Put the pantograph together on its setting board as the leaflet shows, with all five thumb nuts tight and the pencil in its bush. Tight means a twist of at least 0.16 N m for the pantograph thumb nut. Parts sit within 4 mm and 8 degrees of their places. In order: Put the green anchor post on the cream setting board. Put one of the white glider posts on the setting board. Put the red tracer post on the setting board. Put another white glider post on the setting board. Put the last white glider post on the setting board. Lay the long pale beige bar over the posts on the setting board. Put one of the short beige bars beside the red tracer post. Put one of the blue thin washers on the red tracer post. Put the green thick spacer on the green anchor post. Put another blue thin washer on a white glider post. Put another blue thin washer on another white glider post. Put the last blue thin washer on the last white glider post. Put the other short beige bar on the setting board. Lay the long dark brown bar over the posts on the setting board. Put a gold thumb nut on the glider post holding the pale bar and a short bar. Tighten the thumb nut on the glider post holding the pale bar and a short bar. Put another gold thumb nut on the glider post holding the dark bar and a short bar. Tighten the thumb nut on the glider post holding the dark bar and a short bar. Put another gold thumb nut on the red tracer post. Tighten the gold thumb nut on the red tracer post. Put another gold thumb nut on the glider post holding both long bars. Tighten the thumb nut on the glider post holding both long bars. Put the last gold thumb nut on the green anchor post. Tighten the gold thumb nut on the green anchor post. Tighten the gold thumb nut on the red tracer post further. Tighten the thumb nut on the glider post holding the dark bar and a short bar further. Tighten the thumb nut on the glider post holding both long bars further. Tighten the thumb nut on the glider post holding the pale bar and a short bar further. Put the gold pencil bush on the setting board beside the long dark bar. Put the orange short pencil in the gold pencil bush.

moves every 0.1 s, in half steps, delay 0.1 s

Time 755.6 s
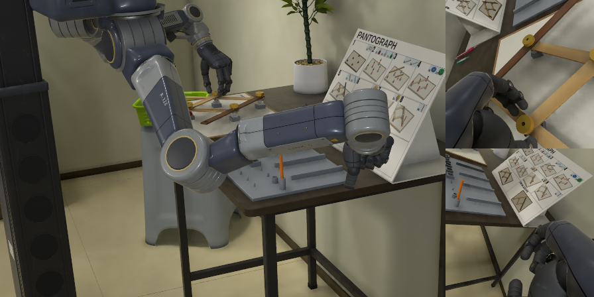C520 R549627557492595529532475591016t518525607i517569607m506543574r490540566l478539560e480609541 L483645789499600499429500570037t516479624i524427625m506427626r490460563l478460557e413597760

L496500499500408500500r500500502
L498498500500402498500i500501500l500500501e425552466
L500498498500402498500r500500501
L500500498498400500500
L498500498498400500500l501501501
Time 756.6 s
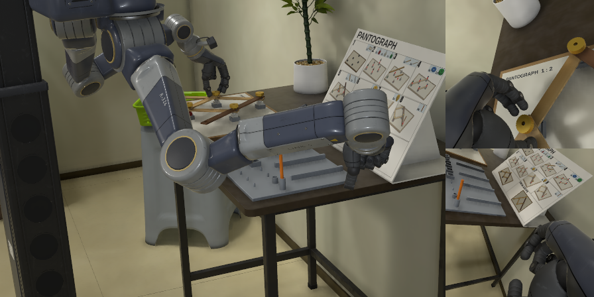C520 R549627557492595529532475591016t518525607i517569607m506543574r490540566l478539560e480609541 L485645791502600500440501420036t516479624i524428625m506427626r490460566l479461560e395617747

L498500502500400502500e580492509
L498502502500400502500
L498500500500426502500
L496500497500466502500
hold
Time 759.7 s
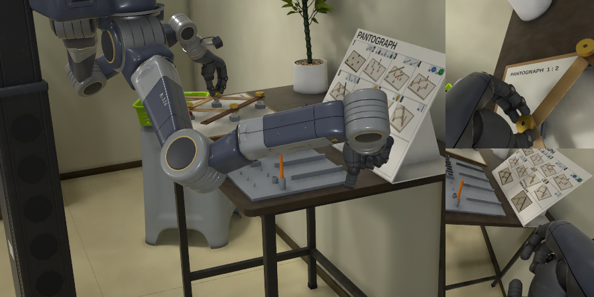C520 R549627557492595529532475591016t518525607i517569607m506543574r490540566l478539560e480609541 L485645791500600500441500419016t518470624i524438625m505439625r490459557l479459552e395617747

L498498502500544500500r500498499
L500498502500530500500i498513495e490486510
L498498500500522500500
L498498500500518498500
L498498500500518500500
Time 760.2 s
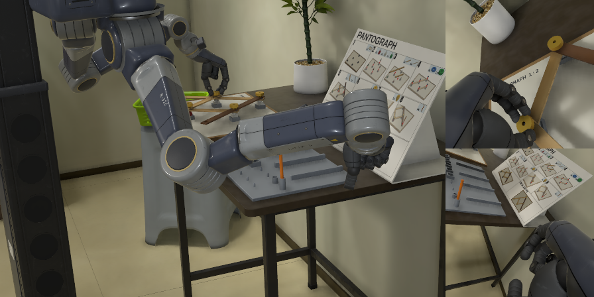C520 R549627557492595529532475591016t518525607i517569607m506543574r490540566l478539560e480609541 L485645790500600500414500449016t518470624i524439625m507439625r490457556l478458551e392614749

L498498500500494500500t496473489
hold
hold
hold
hold
Lt497484495i498507498m499507497
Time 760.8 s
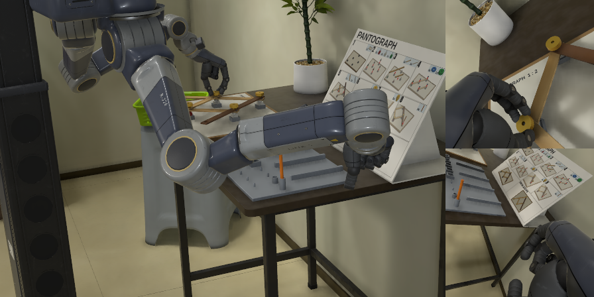C520 R549627557492595529532475591016t518525607i517569607m506543574r490540566l478539560e480609541 L484645790501600500414500449016t517470624i525439625m507439625r490457556l478458551e392615748

Lt500499500i500501500m500501500
Lt500501500i500499500m500499500
Lt500502500i500498500m501497500
L498500500t499503500i500496500m500496500
Lt499506500i500492500m500492500r500501502l500501501
Lt498507500i500492500m500492500r500502504l500502504
Li499495500r500503505l500501503
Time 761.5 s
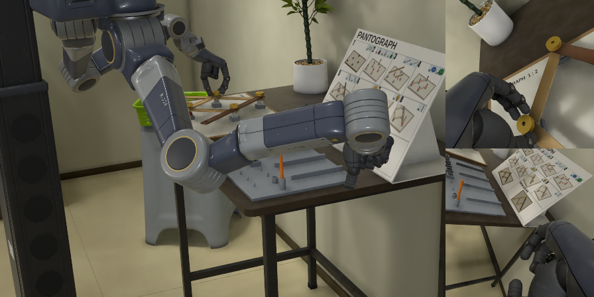C520 R549627557492595529532475591016t518525607i517569607m506543574r490540566l478539560e480609541 L485645790501600500414500449026t517474624i525433625m507433625r490457556l478458551e392615749

Lt499502500i499498500r500501506l501501505
hold
Lr500500504l500500503
Ll500500502
Lr500500502l500500502
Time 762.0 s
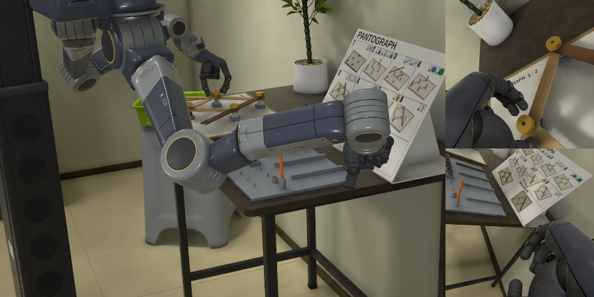C520 R549627557492595529532475591016t518525607i517569607m506543574r490540566l478539560e480609541 L485645790501600500414500449036t516479624i524428625m507428625r490459563l479460557e392615749

hold
Lr500500501
hold
L498500500l501501501
Lt499495500i500504500m500504500
hold
Lt500495500i500504500m500504500
Lt500495500i500504500m500504500
Lt500495500i500504500m500504500
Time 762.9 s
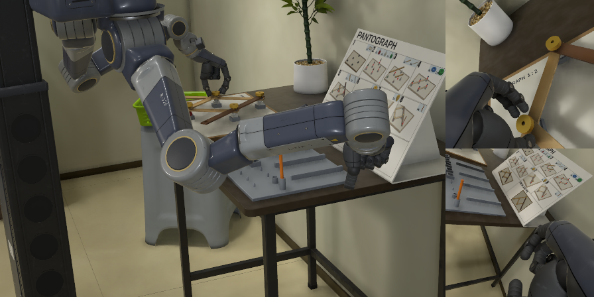C520 R549627557492595529532475591016t518525607i517569607m506543574r490540566l478539560e480609541 L484645790501600500414500449028t515475624i524432625m507431625r490460566l479461560e392615748

Li500504500m500504500
Lt500495500i500504500m500505500
Lt500501500i500504500m500504500
Li500499500m500502500
Lt501489497i499504499m499504499r500500499l500500499
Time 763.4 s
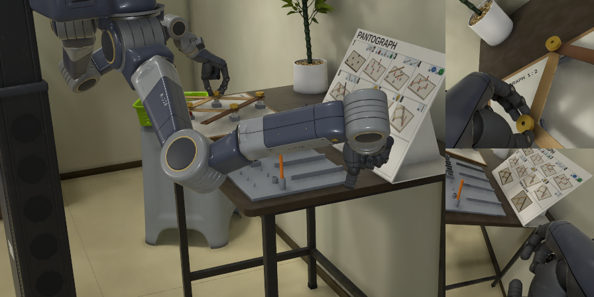C520 R549627557492595529532475591016t518525607i517569607m506543574r490540566l478539560e480609541 L485645790501600500414500449017t515470625i524438625m507438625r490460566l479461560e392615748

L498500500t502477492i498510497m499509496r500500497l500500498
Lt503468488i498515495m499513494l500500497
Lt503471488r500500497l501500497
L500498500500506500500r500500497
L500498500500516500500r500500497l501499497
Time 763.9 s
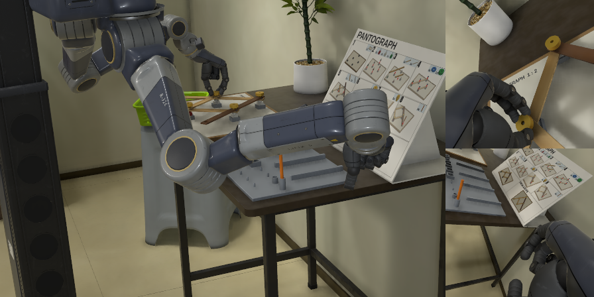C520 R549627557492595529532475591016t518525607i517569607m506543574r490540566l478539560e480609541 L484645790500600500414500449013t515467624i524439625m506439625r490460563l479461557e392615748

L500498500498526500500r500500497
L500498500498530500500r500500497l500500498
L500500500500530500500t500470487r500499497l500500498
L500500498500530498500
L500500498500530498500
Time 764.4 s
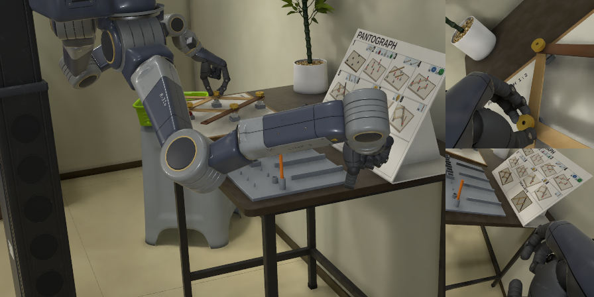C520 R549627557492595529532475591016t518525607i517569607m506543574r490540566l478539560e480609541 L484645790500600499405500469015t519468625i524438625m506440624r490460559l479461553e392613750

L500500498500530500500t497470487m500510495r499499498l500499499
L501500496500526500500e506486511
L501498496500518500500
L501498496500514500500t496470487i497516494r500498499l500499499
L501500496500512500500
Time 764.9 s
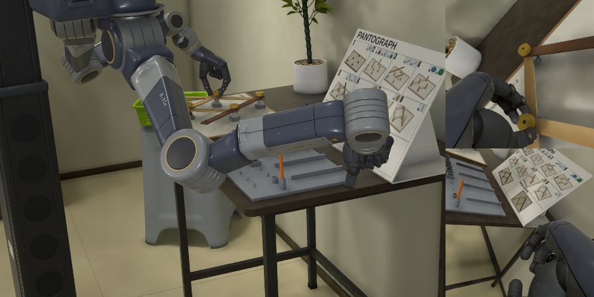C520 R549627557492595529532475591016t518525607i517569607m506543574r490540566l478539560e480609541 L484645790500600499400500492015t520468625i524436626m506440624r490458556l479459552e393610752

L501500496500510500500
L501498496500510500500
L501498496498510500500t494470487i497517494m500509496
L501498496498512500500
L501498496500512500500
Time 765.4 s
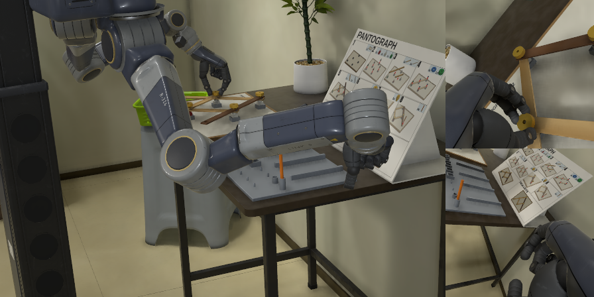C520 R549627557492595529532475591016t518525607i517569607m506543574r490540566l478539560e480609541 L484645790500600499400500500015t519468625i524436625m505441624r490457556l478459551e394609753

L501498496500510500500
L501498496500510500500
L501500496500512500500
L501500496500512500500t494470487
L501498496500510500500
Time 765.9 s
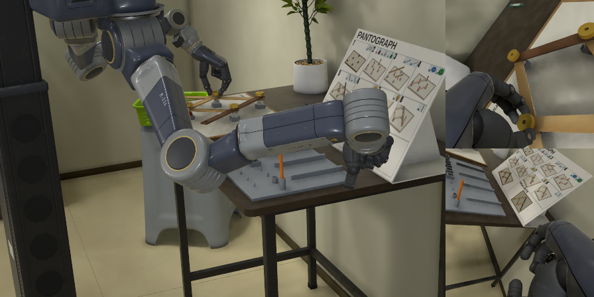C520 R549627557492595529532475591016t518525607i517569607m506543574r490540566l478539560e480609541 L484645790500600499401500511015t518468625i523436625m505440624r490457556l478459551e396608754

L501498496500510500500
L501498496500512500500
L498498500500498500500
hold
hold
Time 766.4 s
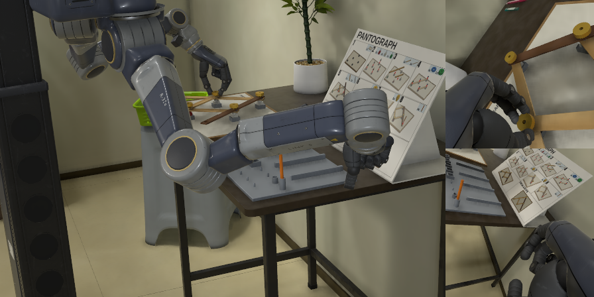C520 R549627557492595529532475591016t518525607i517569607m506543574r490540566l478539560e480609541 L484645790500600499401500514015t516468624i524436626m505440625r490457556l478459551e397607755

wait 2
Lt497479492i498512496m500507497
Lt499494498i500504499m500502499
Lt500501500i500499500m500499500
Lt500502500i500498500m500498500
Lt499503500i500497500m500496500
Lt499504500i500496500m500495500
Lt499509499i500492499m501489500r500501502l501502502
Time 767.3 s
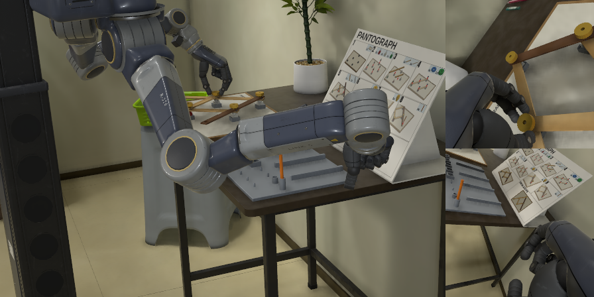C520 R549627557492595529532475591016t518525607i517569607m506543574r490540566l478539560e480609541 L484645790500600499401500514021t516472625i524434626m505437625r490457556l478459551e397607755

Lt500507500i500495500m501492501r500502506l500502505
L498500500t500504500r500502504l500501504
Lr500502506l500501503
Lr500501505
Ll501500502
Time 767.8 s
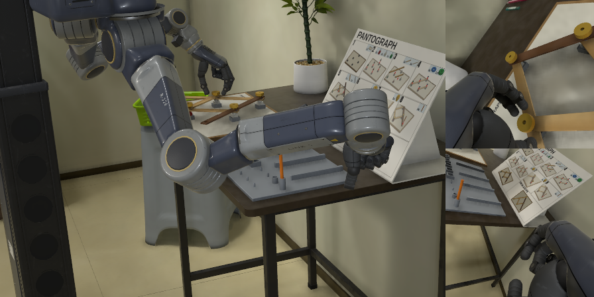C520 R549627557492595529532475591016t518525607i517569607m506543574r490540566l478539560e480609541 L484645790500600499401500514037t515479625i524427626m506428626r490459561l478461555e397607755

Ll501500502
Lr500500501
Lr500500501l500500502
L499494496
L498478479500504500500
L496466457500510500500t500499500i500501500m500501500l500500501
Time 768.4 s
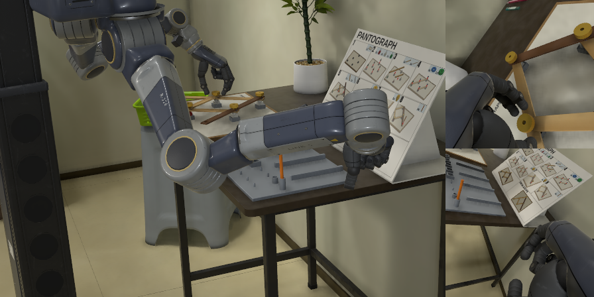C520 R549627557492595529532475591016t518525607i517569607m506543574r490540566l478539560e480609541 L484645790500600499401500514036t515479625i524428626m506428626r490460566l479461559e397607755

L498474426500518500500t500492499i499505499m500504499r500500499
L498488402500524500500t500496500i500504500m500503500r499500500e482518486
L498496392500526500500t500491498i499505499m500505498r500500499l500500499e483520483
L496498391498526500500t499500500i500499500m500501500r500500501l501500500e487522481
L496500391498526500500t500502500i500499500e493522482
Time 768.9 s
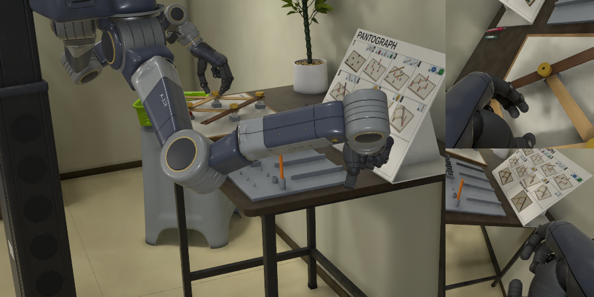C520 R549627557492595529532475591016t518525607i517569607m506543574r490540566l478539560e480609541 L483639769500600500405500531027t515473624i524432625m506431625r490460566l478461559e392611752

L496502391498526500500l500500501e497522483
L494500389500526500500e501520484
L494500389500526500500e505518487
L496498391498526500500e510514490
L498498392498526502500
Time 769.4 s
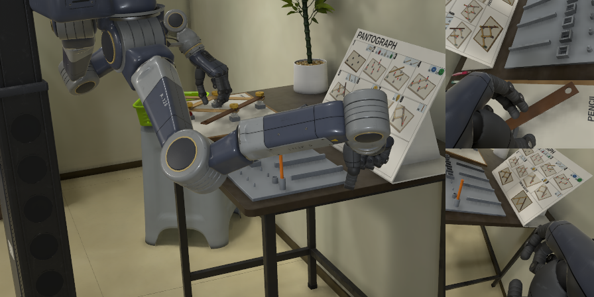C520 R549627557492595529532475591016t518525607i517569607m506543574r490540566l478539560e480609541 L482640739500600500415500553029t515475624i524431625m506432625r490460567l478461560e391616747

L498500392498524502500
L496500391500524500500
L496500389500526500500
L496500389498526500500e538504501
L496500391498526500500
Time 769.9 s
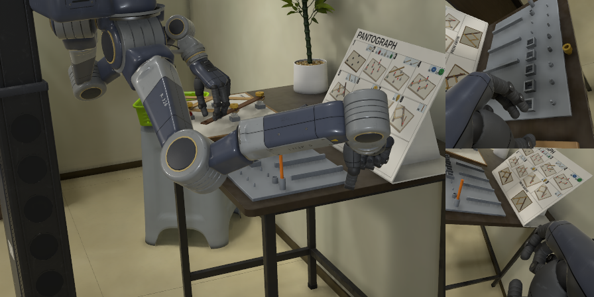C520 R549627557492595529532475591016t518525607i517569607m506543574r490540566l478539560e480609541 L482640709499600500430499572029t515475624i524431625m506432625r490460567l478461560e398620745

L496498393498526500500
L496498391498524500500
L495500397500522498500
L495504416500520498500
L495506438498516500500
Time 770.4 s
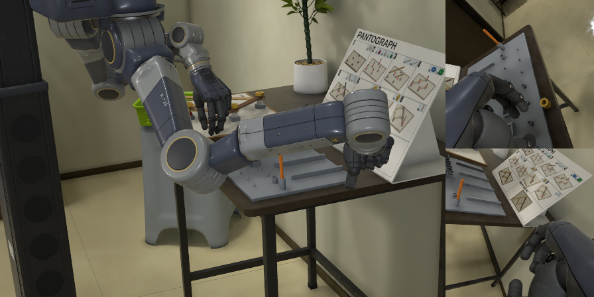C520 R549627557492595529532475591016t518525607i517569607m506543574r490540566l478539560e480609541 L481640680499600500449499586029t515475624i524431625m506432625r490460567l478461560e414621744

L497512463498510500500
L498514479
L498510491
hold
hold
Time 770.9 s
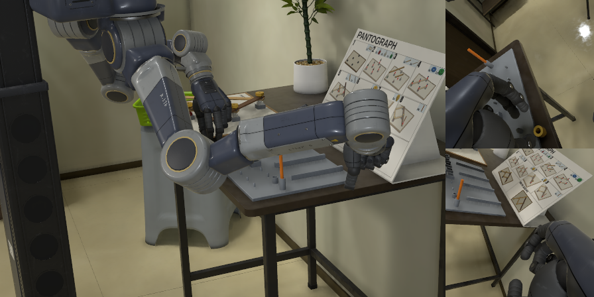C520 R549627557492595529532475591016t518525607i517569607m506543574r490540566l478539560e480609541 L480643669499600500456500590029t515475624i524431625m506432625r490460567l478461560e419622741

hold
L498498502500502500500
hold
Lt500505502i500494502m500504497
Lt499516502i497481502m499517485
Lt500525501i496472500m499525465
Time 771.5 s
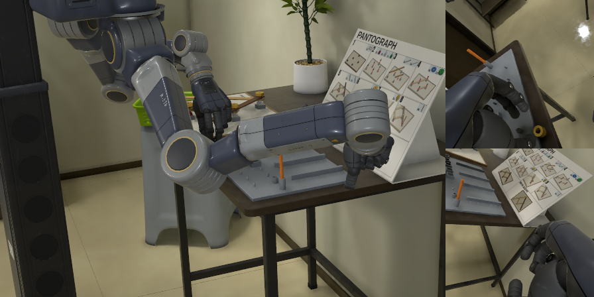C520 R549627557492595529532475591016t518525607i517569607m506543574r490540566l478539560e480609541 L480643669499600500457500590030t515476624i524430626m506432625r490460567l478461560e420622741

Lt500527498i493472497m500519456
Lt500523497i494481497m501507467
Lt500514497
Lm501500495
hold
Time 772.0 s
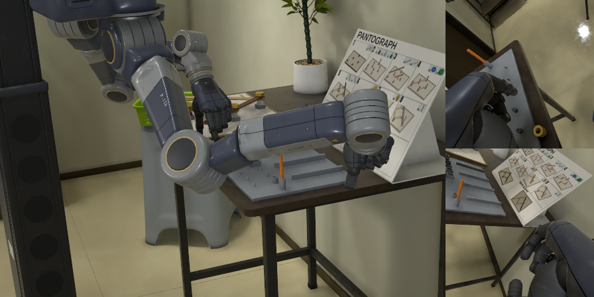C520 R549627557492595529532475591016t518525607i517569607m506543574r490540566l478539560e480609541 L480643670499600500457500590068t515508624i516395624m506456578r490460567l478461560e420622741

hold
Lm500500499
Lt500498501i499501500
Lt500485502i499509501
Lt500483502i499512501
Li500509500
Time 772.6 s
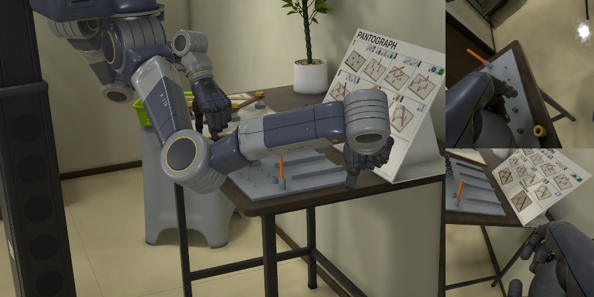C520 R549627557492595529532475591016t518525607i517569607m506543574r490540566l478539560e480609541 L480643670499600500457500590069t515511623i515398625m506456574r490460567l478461560e420622741

Lt500491499
Lt500491499i500506499
Lt500489500i500510500
Lt500488500i500510500
Lt500490500i500511500
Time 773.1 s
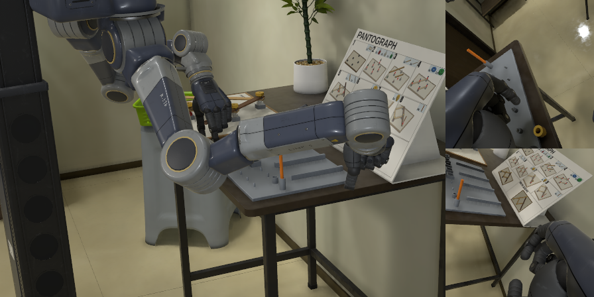C520 R549627557492595529532475591016t518525607i517569607m506543574r490540566l478539560e480609541 L480643670499600500457500590038t515488624i515415626m506456574r490460567l478461560e420622741

Lt500491500i500512500
Lt500500499i500503500r500500499
Lt501489498i502513498m500500498r500500497l501500498
Lt501500500i500503500m499500500r500500499l501500500
Lt501490498i501514497m500500499r500500499l500500499
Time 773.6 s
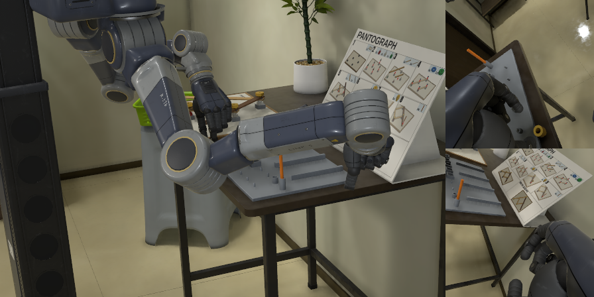C520 R549627557492595529532475591016t518525607i517569607m506543574r490540566l478539560e480609541 L480643670499600500457500590020t515478624i515428626m506456574r490460566l478461559e420622741

Lt500502501i499498500m500500501r500500501l500500501
Lt500493499i501508498m500500499r500499500l500500499
Lt499504501i499495501m500500501r500500501l500500501
hold
hold
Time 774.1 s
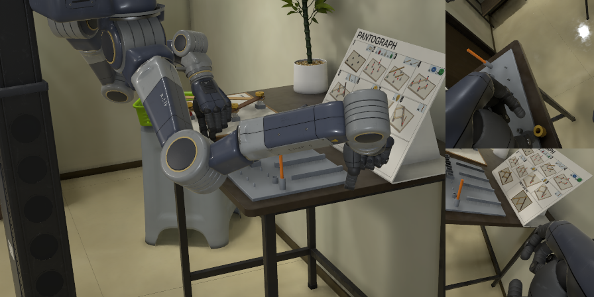C520 R549627557492595529532475591016t518525607i517569607m506543574r490540566l478539560e480609541 L480643670499600500457500590009t515471623i516437624m506457573r490459565l479461559e420622741

L502518502e490504500
L504536503498498498500e479510494
L500542502
L498536502500500500500
L498528502
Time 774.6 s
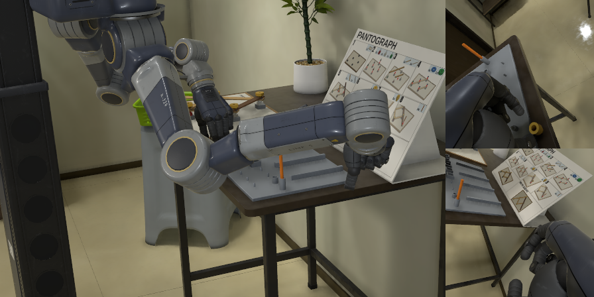C520 R549627557492595529532475591016t518525607i517569607m506543574r490540566l478539560e480609541 L481649670500600499456501590016t515475624i515432625m506457574r490460566l478461560e416624740

L498522500
L498516502
L498510502
L498508500
hold
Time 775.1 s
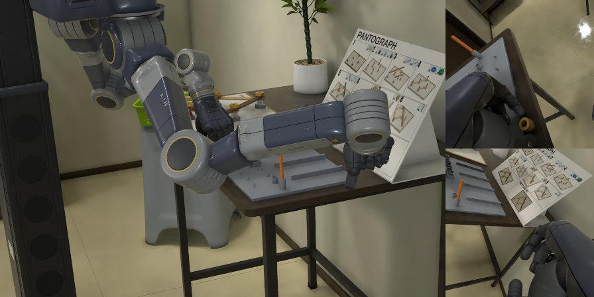C520 R549627557492595529532475591016t518525607i517569607m506543574r490540566l478539560e480609541 L481654670499600500456500590016t515475624i515432625m506457574r490460566l478461560e413625739

L498502502
L498500502t500496500i500503500
Lt500495500
Li500504500
Lt500496500i500504500
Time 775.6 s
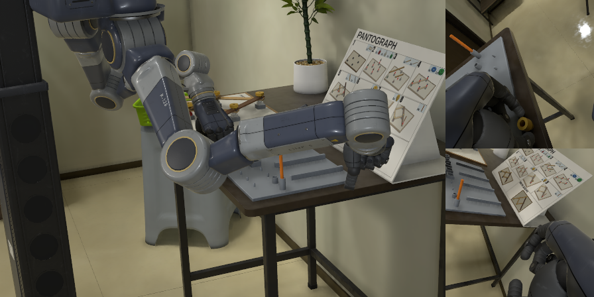C520 R549627557492595529532475591016t518525607i517569607m506543574r490540566l478539560e480609541 L481655670499600500456500590011t515472624i515434625m506457574r490460566l478461560e413626739

Lt500497500
Lt500497500i500504500
Lt500497500i500504500
Lt500497500
Lt500499500i500502500
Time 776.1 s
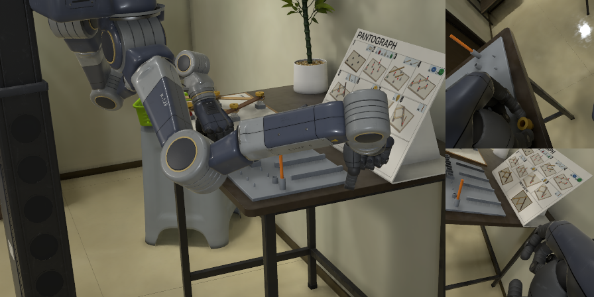C520 R549627557492595529532475591016t518525607i517569607m506543574r490540566l478539560e480609541 L481655670499600500456500590006t515468624i515439625m506457574r490460566l478461560e413626739

Lt501494498i501505498m500500498r500500498l501500498
Lt501490497i502510497m500500497r500500497
Lt501489497m500500497l501499497
Li502510497m500500497r500500497l501500497
Lt501489497i501510497m500500497r500500497
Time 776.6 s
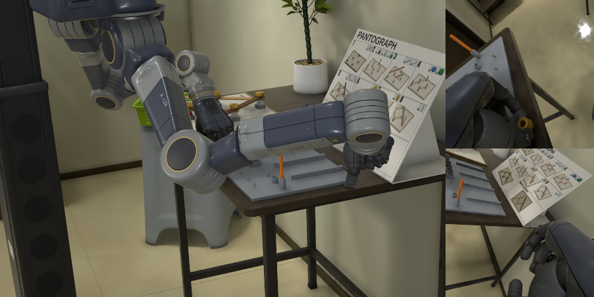C520 R549627557492595529532475591016t518525607i517569607m506543574r490540566l478539560e480609541 L481655670499600500456500590004t515467624i516440625m506456571r490460563l479461557e413626739

Lm500500497r500500497l500500498
Lm500500497r500500497l500500498
hold
L498496500t501490497m500500497r500499497l500499498
L498478502
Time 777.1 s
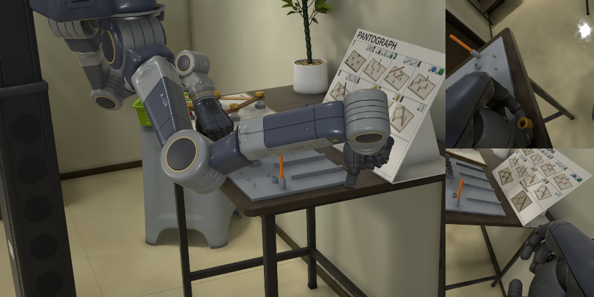C520 R549627557492595529532475591016t518525607i517569607m506543574r490540566l478539560e480609541 L481655670499600500456500590004t515467624i516440625m507456567r490460559l479461554e413626739

L497456504
L496434511500498500500m500500497r499499498l500499498
L497422528
L493436558500498500500
L491462590500496500500i502511496m500499499r500498499l500499499
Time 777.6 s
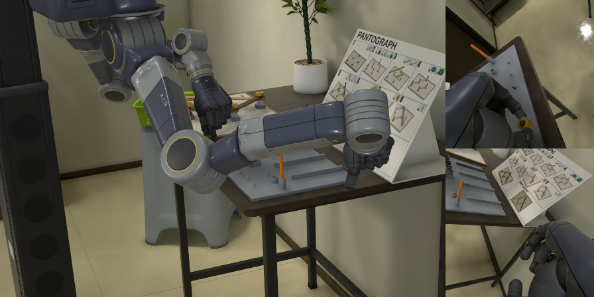C520 R549627557492595529532475591016t518525607i517569607m506543574r490540566l478539560e480609541 L481642673499600500455500589004t515467624i516440625m507456564r490459557l478459551e417622742

L490484608e443484524
L490494610500496500500e443484520
L490500610e448486515
L490502610500496502500e457486510
L491502604e466486510
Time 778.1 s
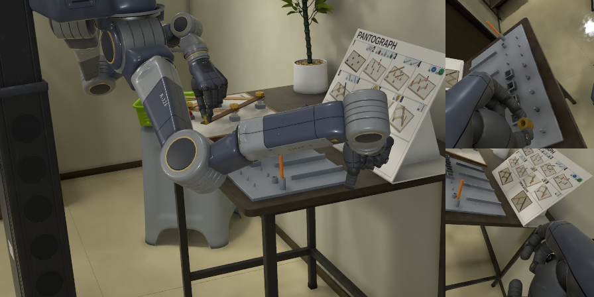C520 R549627557492595529532475591016t518525607i517569607m506543574r490540566l478539560e480609541 L479637703500600499452501588004t515467624i516440625m507455563r490457556l478458551e404617748

L493502594502498500500e476486510
L492506574502498500500e482490507
L492512553e487494504
L494516529
L498518512
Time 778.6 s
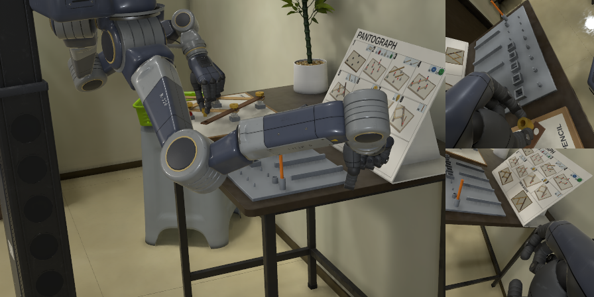C520 R549627557492595529532475591016t518525607i517569607m506543574r490540566l478539560e480609541 L477639723499600499450500587004t515467624i516440625m507455563r490457556l478458551e397615749

hold
hold
L498500500
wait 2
L500502498
L501506496
